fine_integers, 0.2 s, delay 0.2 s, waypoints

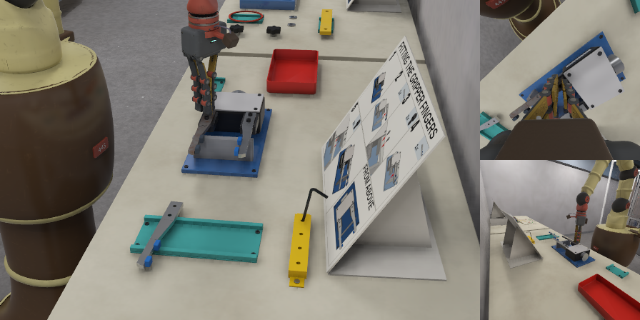R 445 73 90, 0 0 -100, 36 93 0, 8. Base. Camera 984 -1097 691, -32 80 -50, 93 36 -1
44528,7253,9006,5806,30874,-78,783,0,0,0

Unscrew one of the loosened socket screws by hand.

44574,7006,9061,1354,31394,-47,597,40,-64,0
